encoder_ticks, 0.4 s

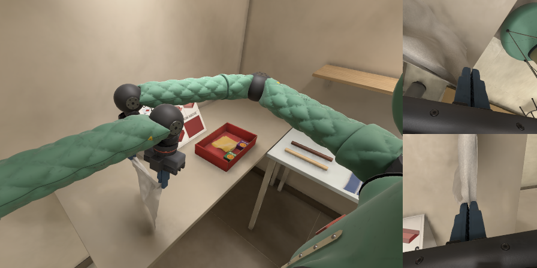R joints 93 13 -86 96 96 -85 -115, 702 200 234, -4 16 -99, -31 94 16, 2. L joints 99 49 -90 135 -81 100 20, 529 168 233, -3 15 -99, -91 -41 -3, 2. Torso joints 624. Base. Camera 150 325 701, 64 -50 -58, -60 -80 3
3111,2194,1067,3142,3146,1079,739,2,3170,2608,1027,3580,1130,3184,2278,2,624,0,0,2048

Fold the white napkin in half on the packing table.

3046,2296,1074,3200,3117,1155,691,2,3154,2472,956,3526,1099,3198,2360,0,621,0,0,2048
